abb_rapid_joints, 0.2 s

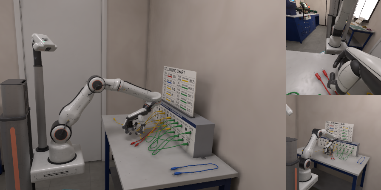R joints 2 30 81 -66 148 149, 496 -89 44, -17 -38 -91, -92 39 1, 9, tips 25 45 154, 25 89 157, 9 62 106, -14 57 94, -30 55 85. Torso joints 284. Base. Camera 66 -1282 573, 37 91 -20, 93 -37 4
MoveAbsJ [2.5,30.0,80.6,-66.3,148.0,148.8], vmax, fine, tool0;
g_MoveTo 8.9;
Set_thumb [24.6,45.1,154.4];
Set_index [25.2,88.6,156.9];
Set_middle [8.7,62.0,105.7];
Set_ring [-13.9,57.2,94.0];
Set_little [-29.9,55.2,84.8];
Set_torso [283.6];
Set_base [0.0,0.0,0.0];

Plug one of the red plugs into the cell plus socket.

MoveAbsJ [3.4,29.9,82.1,-64.4,144.7,150.5], vmax, fine, tool0;
g_MoveTo 9.0;
Set_thumb [24.7,45.0,154.4];
Set_index [25.1,88.6,156.8];
Set_middle [8.3,61.5,105.5];
Set_ring [-14.0,57.2,93.3];
Set_little [-29.6,55.2,85.0];
Set_base [0.2,0.0,0.0];
